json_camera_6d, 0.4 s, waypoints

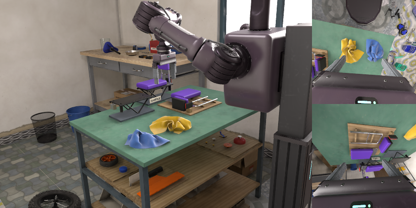R 390 -229 1825, -51 69 51, -56 18 -81, 110. L 44 -119 1370, 5 95 31, -68 26 -68, 110. Base. Camera 630, -5 -95 -32
{"right": {"position": [0.390, -0.229, 1.825], "rotation": [0.647, 0.702, -0.298, -0.564, 0.177, -0.806], "gripper": 0.110}, "left": {"position": [0.044, -0.119, 1.370], "rotation": [0.731, 0.177, -0.659, -0.680, 0.263, -0.684], "gripper": 0.110}, "base": [0.000, 0.000, 0.000]}

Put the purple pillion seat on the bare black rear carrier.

{"right": {"position": [0.389, -0.230, 1.822], "rotation": [0.647, 0.702, -0.297, -0.565, 0.179, -0.805], "gripper": 0.110}, "left": {"position": [0.042, -0.118, 1.369], "rotation": [0.731, 0.178, -0.658, -0.680, 0.267, -0.683], "gripper": 0.110}, "base": [0.018, -0.044, -0.053]}
